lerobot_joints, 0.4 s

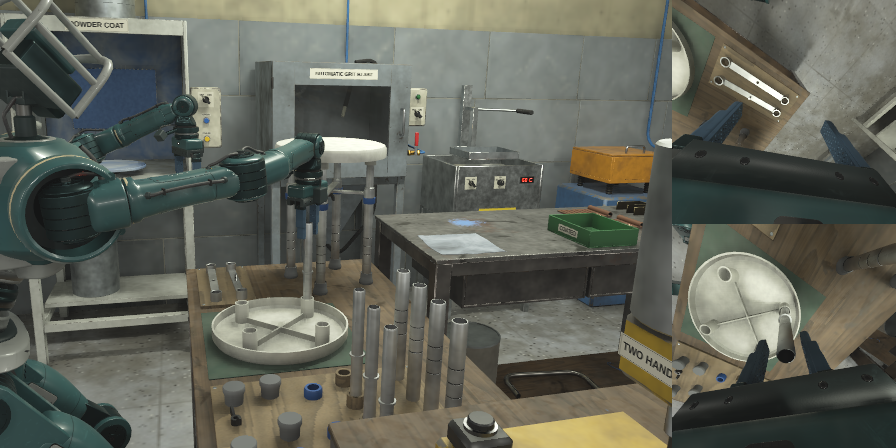R joints 96 7 -90 43 -86 95 -78, 613 -90 223, 0 0 -100, 92 40 0, 44. L joints 89 53 -64 88 88 -115 34, 485 332 293, 0 0 -100, 0 100 0, 110. Torso joints 304. Base. Camera -176 -1268 607, 58 78 -25, 81 -59 2
{"right_j1.pos": 96.5, "right_j2.pos": 7.4, "right_j3.pos": -90.4, "right_j4.pos": 43.0, "right_j5.pos": -86.0, "right_j6.pos": 94.9, "right_j7.pos": -77.9, "right_grip.pos": 40, "left_j1.pos": 88.8, "left_j2.pos": 53.5, "left_j3.pos": -63.7, "left_j4.pos": 88.1, "left_j5.pos": 88.3, "left_j6.pos": -115.3, "left_j7.pos": 34.1, "left_grip.pos": 100, "t1.pos": 304.3, "forward.pos": 0.0, "left.pos": 0.0, "turn_left.pos": 0.0}

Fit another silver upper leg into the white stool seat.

{"right_j1.pos": 101.6, "right_j2.pos": 9.9, "right_j3.pos": -88.8, "right_j4.pos": 44.3, "right_j5.pos": -84.3, "right_j6.pos": 100.3, "right_j7.pos": -78.6, "right_grip.pos": 40, "left_j1.pos": 88.8, "left_j2.pos": 53.3, "left_j3.pos": -63.7, "left_j4.pos": 88.1, "left_j5.pos": 88.3, "left_j6.pos": -115.3, "left_j7.pos": 34.2, "left_grip.pos": 100, "t1.pos": 304.3, "forward.pos": 0.0, "left.pos": 0.0, "turn_left.pos": 0.0}
